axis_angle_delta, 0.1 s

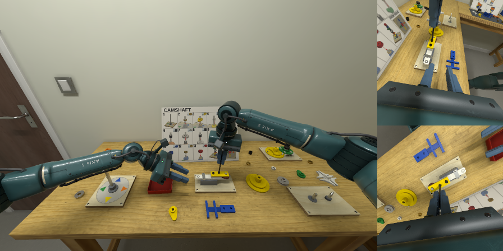R 500 -135 959, 1 1 -100, 28 96 1, 4. L 457 8 925, 0 -85 -53, -100 0 0, 30. Base. Camera 120 -1 1314, 89 -1 -46, -1 -100 0

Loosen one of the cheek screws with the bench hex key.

right position: 0.0 0.0 -0.5; rotation: -0.04 0.00 1.00 13.5; gripper: 0.0
left position: 0.1 0.0 -0.1
base: 0.0 0.0 0.0
